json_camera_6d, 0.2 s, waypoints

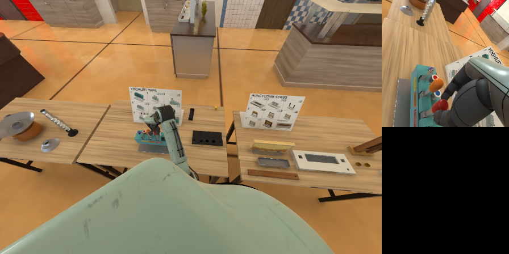R -225 23 799, 0 58 81, -78 -51 36, 12, tips 20 33 149, 21 75 150, 8 54 76, -14 52 67. Base. Head 53 55. Camera 902, 0 -57 -82
{"arm": {"position": [-0.225, 0.023, 0.799], "rotation": [-0.623, 0.637, -0.454, -0.782, -0.507, 0.361], "gripper": 0.012, "thumb": [0.020, 0.033, 0.149], "index": [0.021, 0.075, 0.150], "middle": [0.008, 0.054, 0.076], "ring": [-0.014, 0.052, 0.067]}, "base": [0.000, 0.000, 0.000], "head": [0.926, 0.960]}

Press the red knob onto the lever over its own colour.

{"arm": {"position": [-0.214, 0.004, 0.789], "rotation": [-0.623, 0.640, -0.449, -0.782, -0.504, 0.366], "gripper": 0.013, "thumb": [0.020, 0.032, 0.149], "index": [0.020, 0.076, 0.150], "middle": [0.008, 0.053, 0.076], "ring": [-0.013, 0.052, 0.067]}, "base": [0.000, 0.000, 0.001], "head": [0.924, 0.960]}
